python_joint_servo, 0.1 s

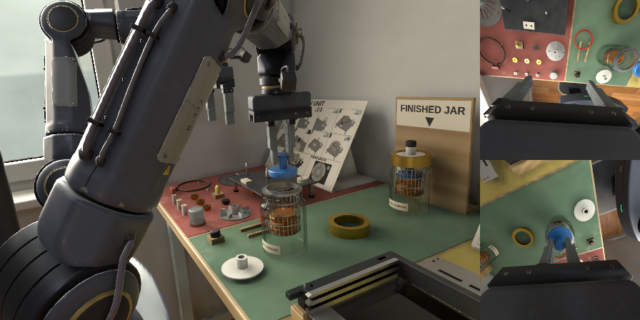R joints -23 36 21 78 -27 84 -26, 445 13 213, -1 0 -100, -97 26 1, 20. L joints -8 9 1 85 -20 90 10, 420 258 275, 0 0 -100, 0 -100 0, 110. Torso joints 455. Camera 104 -551 368, 40 89 -23, 90 -42 -9
right.servo_j([-0.409, 0.621, 0.371, 1.354, -0.466, 1.471, -0.454])
right.gripper.move(0.020)
left.servo_j([-0.142, 0.151, 0.017, 1.482, -0.349, 1.567, 0.170])
left.gripper.move(0.110)
torso.move(0.455)

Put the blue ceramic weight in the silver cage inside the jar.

right.servo_j([-0.437, 0.679, 0.365, 1.310, -0.481, 1.457, -0.433])
right.gripper.move(0.013)
left.servo_j([-0.142, 0.150, 0.017, 1.482, -0.348, 1.567, 0.170])
